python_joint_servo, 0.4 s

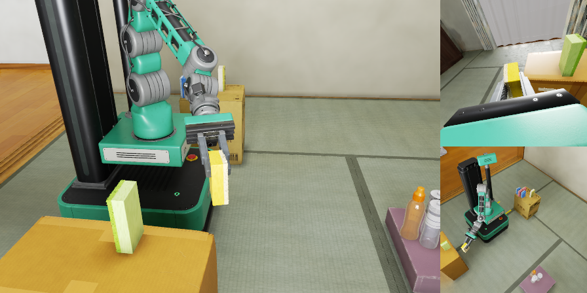R joints 43 -4 17 119 28 -15 20, 366 -499 589, 28 -88 -38, -95 -30 0, 29. Torso joints 11. Camera 472 -1168 995, -13 88 -46, 99 13 -3
arm.servo_j([0.752, -0.069, 0.288, 2.079, 0.490, -0.259, 0.346])
arm.gripper.move(0.029)
torso.move(0.011)

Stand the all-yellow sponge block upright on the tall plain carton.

arm.servo_j([0.847, 0.224, 0.239, 1.709, 0.649, -0.095, 0.375])
arm.gripper.move(0.027)
